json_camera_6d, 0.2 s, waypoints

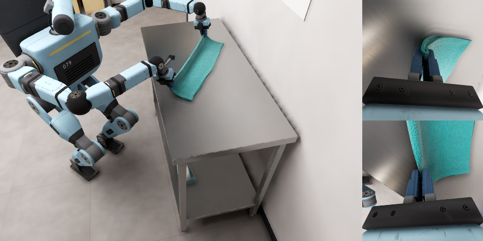R -57 -198 1442, 36 43 83, 90 10 -44, 5. L 152 -569 1790, 23 70 68, 90 12 -42, 7. Camera 1887, -1 -68 -73
{"right": {"position": [-0.057, -0.198, 1.442], "rotation": [0.269, -0.896, 0.354, 0.895, 0.097, -0.435], "gripper": 0.005}, "left": {"position": [0.152, -0.569, 1.790], "rotation": [0.372, -0.708, 0.601, 0.900, 0.117, -0.419], "gripper": 0.007}}

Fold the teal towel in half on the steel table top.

{"right": {"position": [-0.073, -0.192, 1.458], "rotation": [0.276, -0.892, 0.359, 0.900, 0.109, -0.423], "gripper": 0.004}, "left": {"position": [0.135, -0.563, 1.806], "rotation": [0.372, -0.702, 0.608, 0.903, 0.122, -0.412], "gripper": 0.005}}
